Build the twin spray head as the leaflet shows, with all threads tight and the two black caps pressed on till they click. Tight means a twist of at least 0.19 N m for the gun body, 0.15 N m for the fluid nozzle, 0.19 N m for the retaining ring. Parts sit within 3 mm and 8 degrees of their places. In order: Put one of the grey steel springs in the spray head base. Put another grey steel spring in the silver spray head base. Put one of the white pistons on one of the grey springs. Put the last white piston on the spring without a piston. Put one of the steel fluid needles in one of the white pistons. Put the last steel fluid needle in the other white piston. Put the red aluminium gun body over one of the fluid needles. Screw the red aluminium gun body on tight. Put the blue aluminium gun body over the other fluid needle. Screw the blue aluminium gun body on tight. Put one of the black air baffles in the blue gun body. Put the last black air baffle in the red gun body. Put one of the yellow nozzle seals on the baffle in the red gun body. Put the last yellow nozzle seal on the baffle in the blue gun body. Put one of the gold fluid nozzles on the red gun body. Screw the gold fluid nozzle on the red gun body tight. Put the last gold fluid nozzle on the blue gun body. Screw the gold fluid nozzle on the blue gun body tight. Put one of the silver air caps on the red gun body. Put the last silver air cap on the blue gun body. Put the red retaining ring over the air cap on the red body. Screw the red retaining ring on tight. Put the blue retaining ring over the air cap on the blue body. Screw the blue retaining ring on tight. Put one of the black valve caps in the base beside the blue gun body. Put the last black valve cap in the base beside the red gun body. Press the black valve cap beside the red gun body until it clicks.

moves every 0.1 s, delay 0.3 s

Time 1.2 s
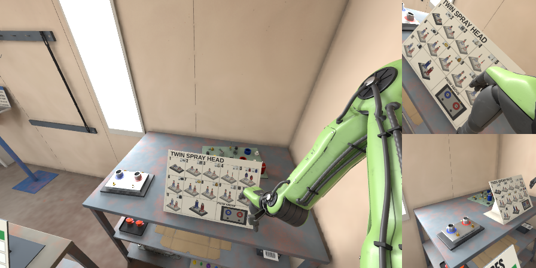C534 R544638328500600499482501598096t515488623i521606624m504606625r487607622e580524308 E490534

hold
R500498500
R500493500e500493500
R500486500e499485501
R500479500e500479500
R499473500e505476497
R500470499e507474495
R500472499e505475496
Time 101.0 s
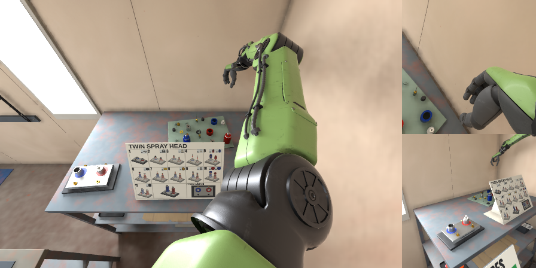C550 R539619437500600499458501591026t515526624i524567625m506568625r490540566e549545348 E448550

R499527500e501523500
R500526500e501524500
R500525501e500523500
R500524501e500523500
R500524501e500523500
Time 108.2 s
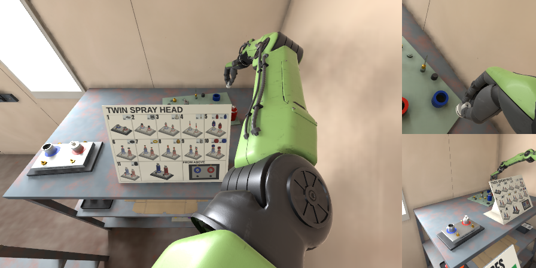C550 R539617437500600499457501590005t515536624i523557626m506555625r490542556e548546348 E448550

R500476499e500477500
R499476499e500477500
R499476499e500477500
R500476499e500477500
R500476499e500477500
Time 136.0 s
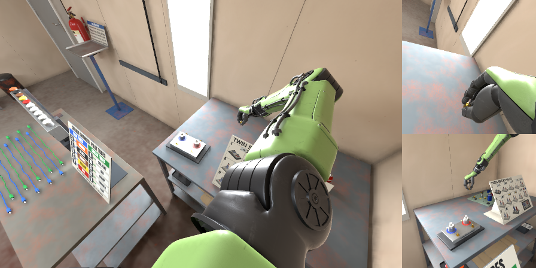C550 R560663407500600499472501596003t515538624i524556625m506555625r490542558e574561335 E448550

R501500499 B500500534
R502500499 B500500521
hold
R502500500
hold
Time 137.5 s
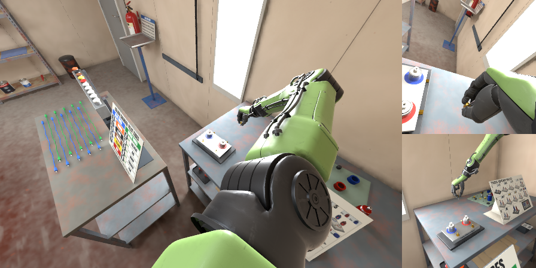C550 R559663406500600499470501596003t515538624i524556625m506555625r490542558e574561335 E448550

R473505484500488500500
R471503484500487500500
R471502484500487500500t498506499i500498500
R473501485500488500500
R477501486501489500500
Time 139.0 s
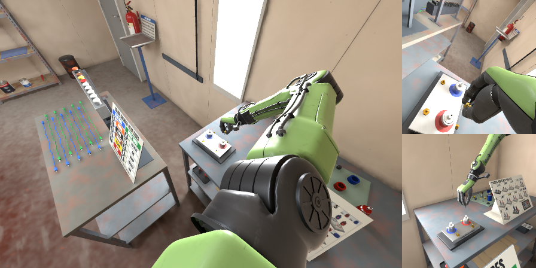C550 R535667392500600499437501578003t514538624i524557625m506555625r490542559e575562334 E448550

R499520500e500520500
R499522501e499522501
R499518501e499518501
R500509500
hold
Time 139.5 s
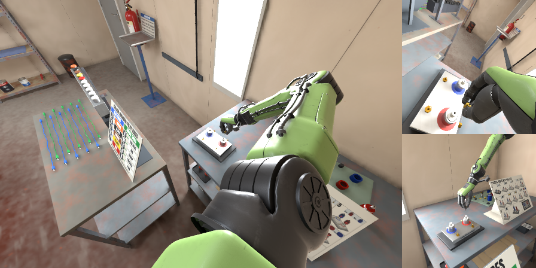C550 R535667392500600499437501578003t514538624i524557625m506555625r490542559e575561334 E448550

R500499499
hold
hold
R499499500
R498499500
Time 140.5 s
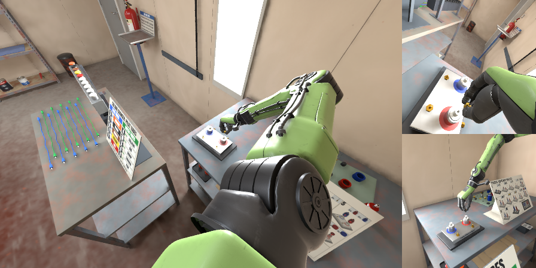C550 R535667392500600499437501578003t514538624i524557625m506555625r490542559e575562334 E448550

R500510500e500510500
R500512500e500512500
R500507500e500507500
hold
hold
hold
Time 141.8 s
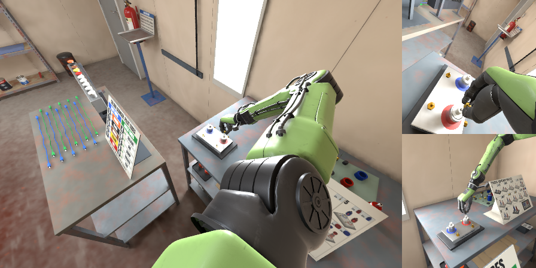C550 R535667392500600499437501578003t514538624i524557625m506555625r490542559e575562334 E448550

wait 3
R499500500
hold
hold
R500499500
hold
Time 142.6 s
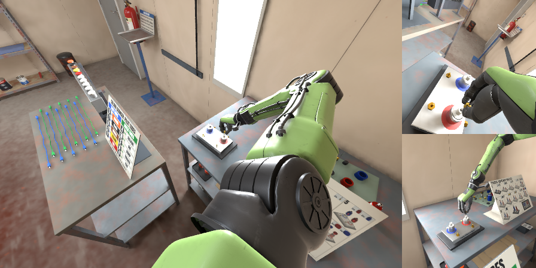C550 R535666392500600499437501578003t514538624i524557625m506555625r490542559e575562334 E448550

R500501500t501505499r500500501
R500506500e500507500
R500511500e500511500
R499511500e500511500
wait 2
R500499499m500496498
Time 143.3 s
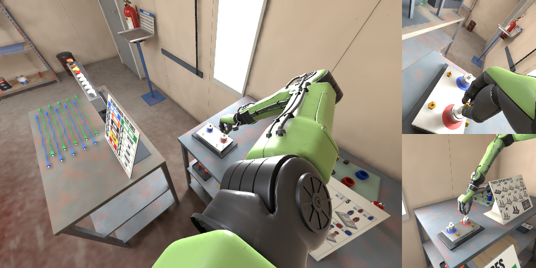C550 R535666392500600499437501578003t515538624i524557625m506555625r490542560e575562335 E448550

hold
Rr500500499
hold
Rt500503499m500497499
Rt500501500i500499500m500499500r500500501
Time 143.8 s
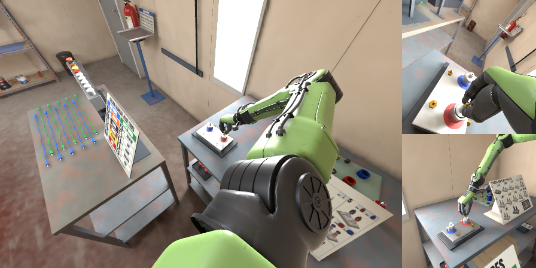C550 R535666392500600499437501578003t515538624i524557625m506555625r490542560e575562335 E448550

Rt500499500i500501500m500501500r500500501
Rt500498500i500503500m500503500
Rt500497500i500504500m500504500
Rt500494500i500506500m500506500r500500501
Rt500491500i500507500m500509500r500499503
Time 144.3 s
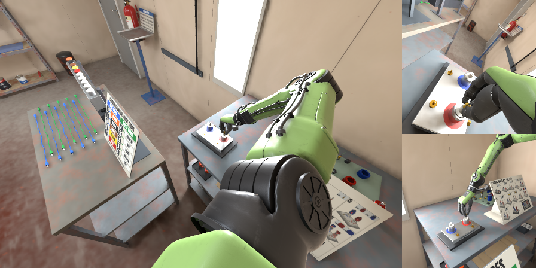C550 R535666392500600499437501578005t515537625i524557625m506556625r490542560e575562335 E448550

Rt500493500r500499504
Rr500499504
Rr500499503
hold
Rr500500501
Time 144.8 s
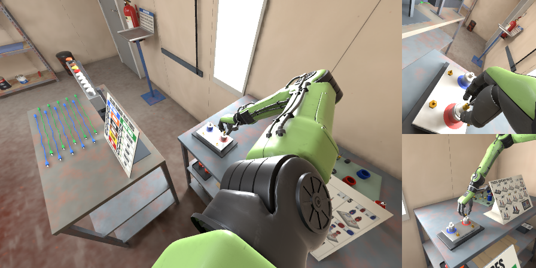C550 R535666392500600499437501578023t515528625i524566625m506566625r490541562e575562335 E448550

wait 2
R500499500
R500494500e500494500
R500486500e500486500
R500478499e499479501
R500472499e498475502
R500470499e497473503
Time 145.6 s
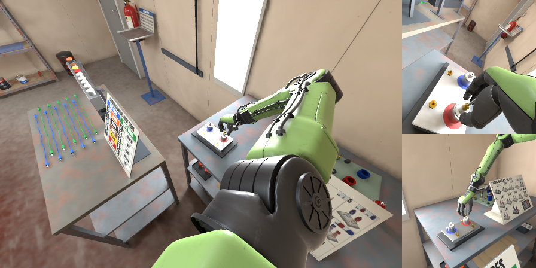C550 R535666392500600499437501578025t515527625i524567625m506567625r490540566e575562334 E448550

R501472498e498475501
R501474498e500477500
R501473497e500477500
R501475497e500477500
R501481497e503481497
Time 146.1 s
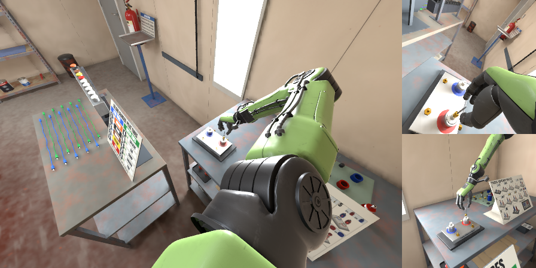C550 R534666393500600498437501577025t515527625i524567625m506567625r490540566e574561335 E448550

R501489498e503490497
R500497499
hold
hold
hold
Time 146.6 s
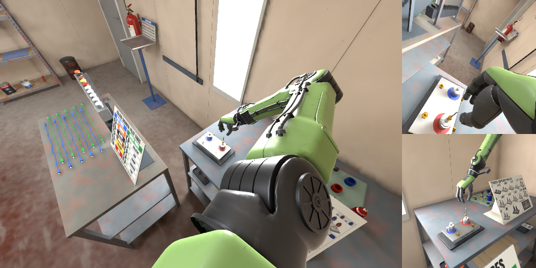C550 R535666392500600499437501578025t515527625i524567625m506567625r490540566e575562335 E448550

R501496505500501500500t500501500
R503493511500502499500i500499500m500499500
R505488520500504499500
R505484527500505499500
R504478533501507499500
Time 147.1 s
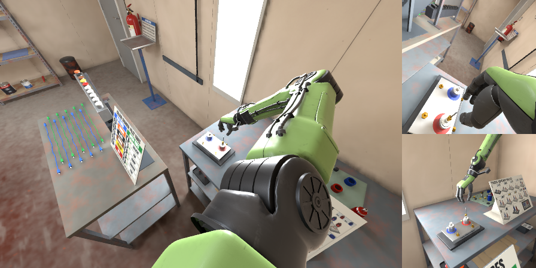C550 R535666393500600499438501578025t515527625i524567625m506567625r490540566e575562335 E448550

R503474535501507499500
R502472535501507500500
R500473533502507500500
R499482521
hold
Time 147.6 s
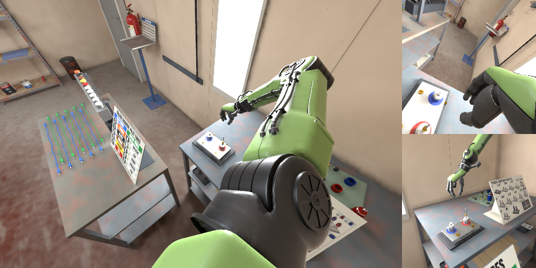C550 R537657407501600500445501584023t515528625i524566625m506566625r490540566e567555340 E448550

hold
R500500500
R500500500
hold
hold
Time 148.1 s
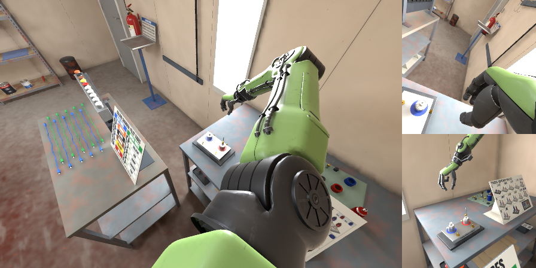C550 R537650416501600501451500587023t515528625i524566625m506566625r490540566e562552343 E448550

B500500495
B499500485
B497500472
R502500499 B496500461
R503500499 B495500451
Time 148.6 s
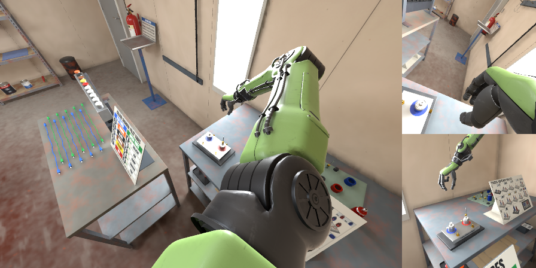C550 R537650416502600501451500587023t515528625i524566625m506566625r490540566e562552343 E448550

R503500500 B495500442
B494500434
R501499500 B494500428
B493501423
R501499498500501500500 B492501418
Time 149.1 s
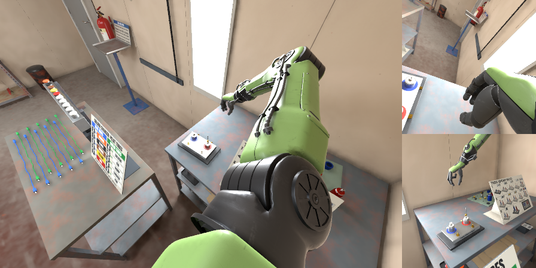C550 R538650416502600501451500587023t515528625i524566625m506566625r490540566e562552343 E448550

B492501417
B492501417
B492501419
R499500500 B493501421
B494501426
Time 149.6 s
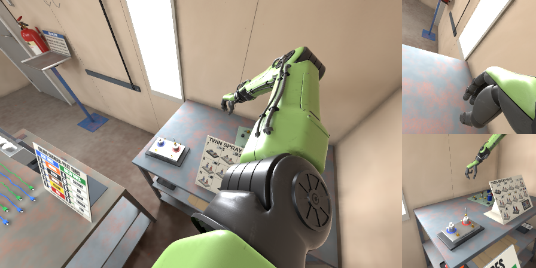C550 R538650416501600501451500587023t515528625i524566625m506566625r490540566e562552342 E448550

R499500500 B494500433
B494500440
B495500448
R498499500 B496500458
B497500470
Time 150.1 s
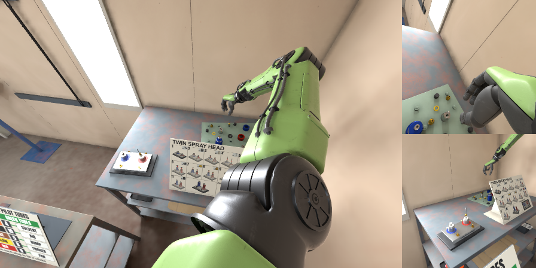C550 R538650416501600501451500587023t515528625i524566625m506566625r490540566e562552342 E448550

B498500481
R497500500 B501500492
R497500500500499500500 B510500498
B524500501
B536500500
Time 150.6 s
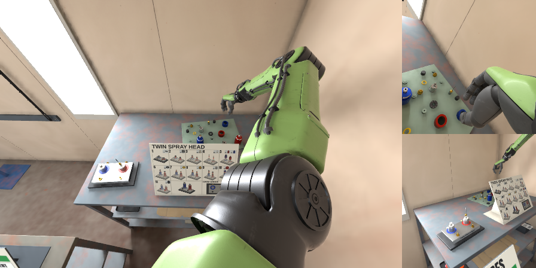C550 R537650416501600501451500587023t515528625i524566625m506566625r490540566e562552343 E448550

B538500500
B528500500
hold
hold
hold
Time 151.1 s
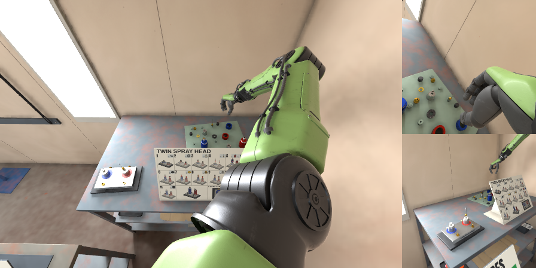C550 R537649416501600501451499587023t515528625i524566625m506566625r490540566e562552342 E448550

hold
hold
hold
hold
hold
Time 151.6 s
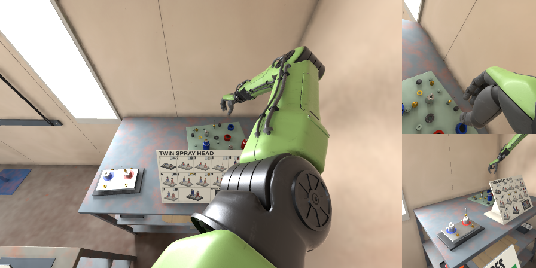C550 R537649417501600502451499587023t515528625i524566625m506566625r490540566e560552344 E448550

hold
hold
hold
R498503501
R499508500e500508500
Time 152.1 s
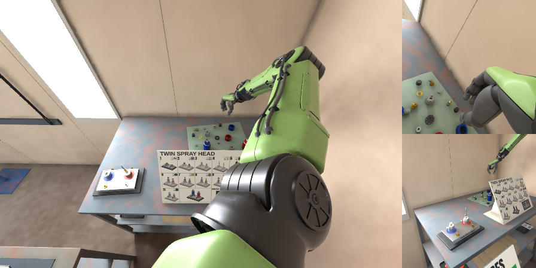C550 R537649416501600501451499587023t515528625i524566625m506566625r490540566e562552343 E448550

R500514499e500515500
R501520500e500520500
R500526501e499523500
R499529501e499524501
R499528501e499523500
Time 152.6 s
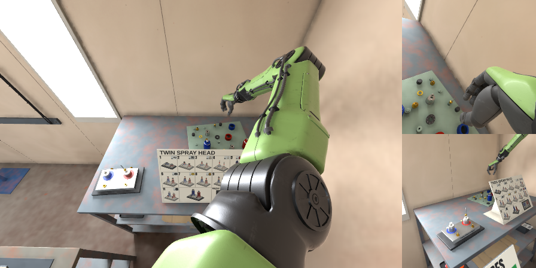C550 R537650416501600501451500587023t515528625i524566625m506566625r490540566e562552343 E448550

R500527501e500523500
R500525501e500523500
R500525502e500523500
R499526502e500523500
R499526502e500523500
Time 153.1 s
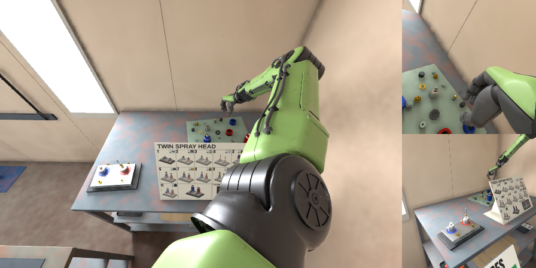C550 R537650415502600501451500587023t515528625i524566625m506566625r490540566e562552343 E448550

R499525502e500523500
R500525502e500523500
R500525502e500523500
R499523502e500523500
R499517502e500521500
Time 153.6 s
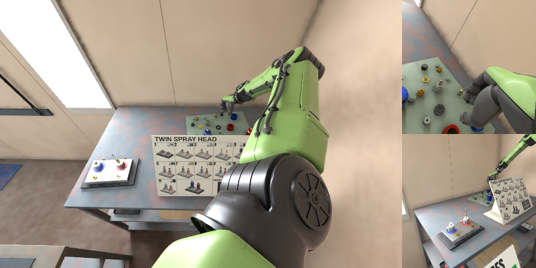C550 R537650415502600501451500587023t515528625i524566625m506566625r490540566e562552343 E448550

R499510501e500512500
R500503500
hold
hold
hold
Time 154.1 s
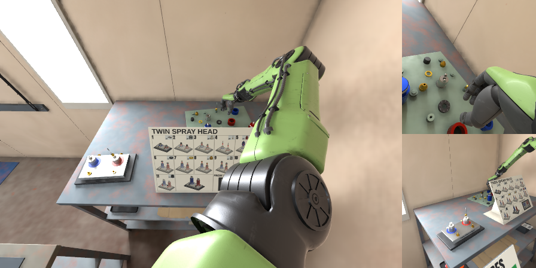C550 R537649416501600501451500587023t515528625i524566625m506566625r490540566e562552343 E448550

hold
R500497503
R499494506500501500500
R498490511501503500500
R497487514501503500500
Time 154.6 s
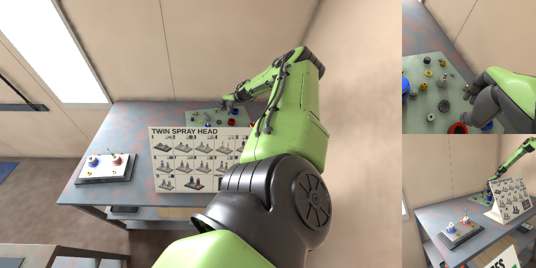C550 R537649416501600501451500587023t515528625i524566625m506566625r490540566e562552343 E448550

R496483517501503501500
R495481519501504501500
R494479520502504501500
R492479519502504501500
R491479519502504501500
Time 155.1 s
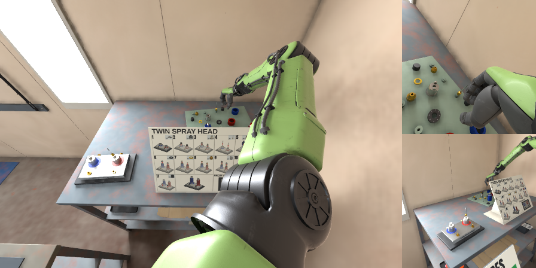C550 R536643423500600502455498589023t515528625i524566625m506566625r490540566e558550344 E448550

R490479518502504501500
R488479517502503501500
R487479516502503501500
R488481514502503502500
R489484511501503502500
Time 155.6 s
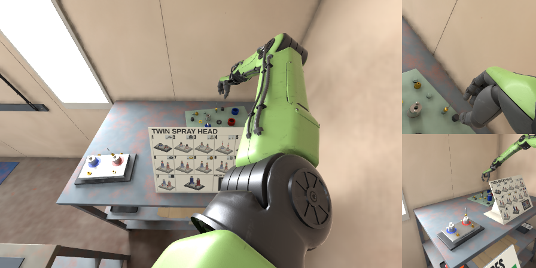C550 R531632433499600506461494592023t515528625i524566625m506566625r490540566e551546347 E448550

R492488509501502501500
R494491506
R497495503
hold
hold
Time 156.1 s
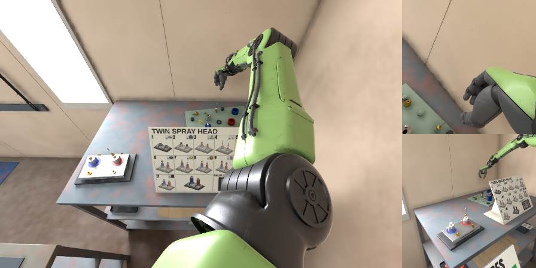C550 R526624439497600508466491594023t515528625i524566625m506566625r490540566e544544349 E448550

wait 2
R499502500
R499507500e501507500
R500515500e501515500
R500522500e501521500
R500528500500501500500e500524500
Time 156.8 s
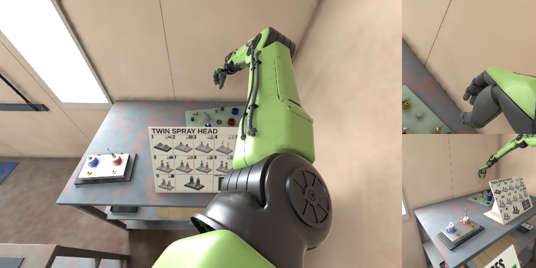C550 R525623440497600508466491593023t515528625i524566625m506566625r490540566e543543349 E448550

R500530500e499525500
R500527500e499524500
R500524501e500523500
R500522501500499501500e500523500
R500524501e500523500
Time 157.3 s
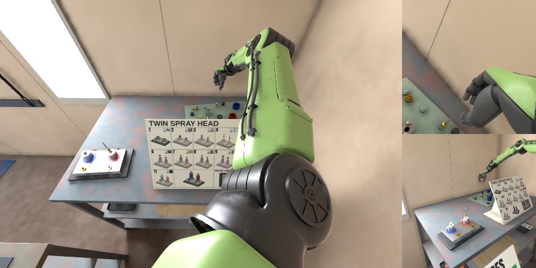C550 R526625439497600508467491594023t515528625i524566625m506566625r490540566e543543349 E448550

R500522501e501523500
R500517501e501521500
R500508501
hold
hold
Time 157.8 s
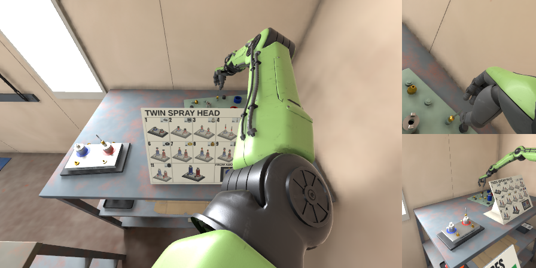C550 R526624440497600508466491594023t515528625i524566625m506566625r490540566e543543349 E448550

hold
hold
hold
R500504500e500504500
R499511499e500511500
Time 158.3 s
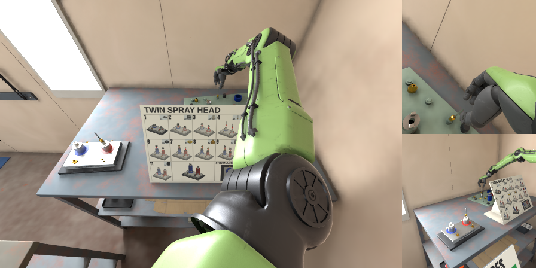C550 R526623440497600508466491594023t515528625i524566625m506566625r490540566e544544349 E448550

R499520500e500519500
R500526500e499523500
R500529501e499525500
R500528501e499524500
R500523501e500523500
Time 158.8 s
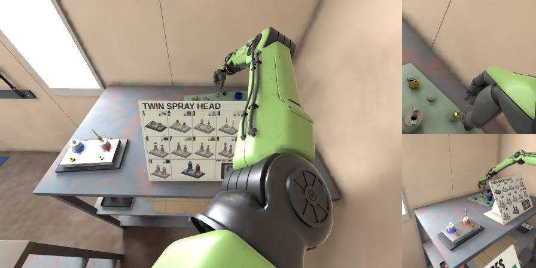C550 R525623440497600508466491594023t515528625i524566625m506566625r490540566e544543349 E448550

R500515501e501520500
R500507501
hold
hold
hold
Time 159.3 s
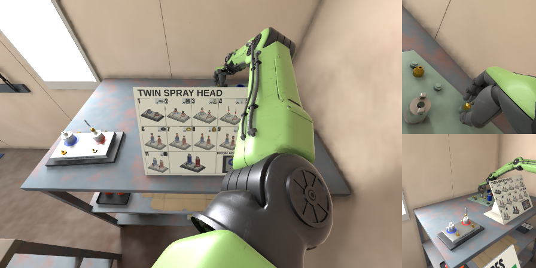C550 R525623440497600508466491594023t515528625i524566625m506566625r490540566e543543349 E448550

hold
Rt500506500i500496500m500495500
hold
Rt500506500i500495500m500495500
Rt500505500i500495500m500495500
Rt500505500i500495500m500495500
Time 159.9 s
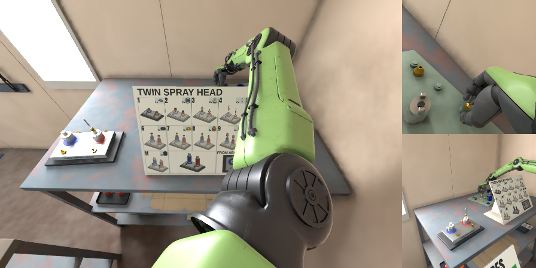C550 R525623440497600508466491594021t515529625i524565625m506565625r490540566e543544349 E448550

Rt500505500i500495500m500495500
Ri500495500m500499500
Rt500500499i500495500
Rt500506498i499499499m500497498
R500500500t501508498i499499499m500495498r500500497
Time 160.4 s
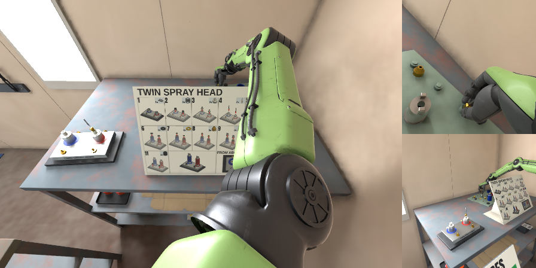C550 R525623440497600508466491594006t515537625i524557625m506557626r490540566e544544349 E448550

Rt501507498i499500499
Ri499498499r500500497
Rr500500497
hold
hold
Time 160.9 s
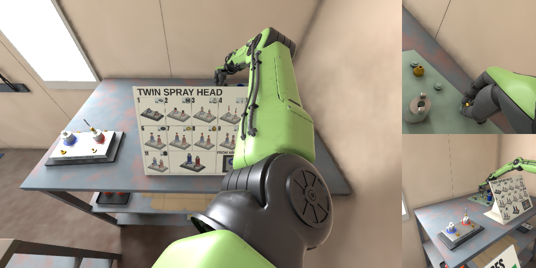C550 R526623440497600508466491594003t515538625i524556626m506557626r490541563e544544349 E448550

Rr500501499
R500497500
R500493500e500493500
R500488500e500488500
R499484499e500483500
R499480499e500480500
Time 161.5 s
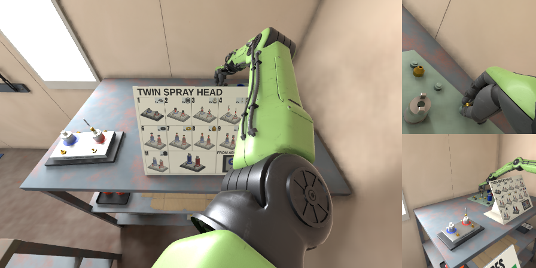C550 R526623440496600508466491594003t516538624i524556625m506557626r490541560e544544349 E448550

R500476499e501477500
R500473499t499505498e501476500
R500471499e501476500
R500472500e500476500
R500475499e500477500
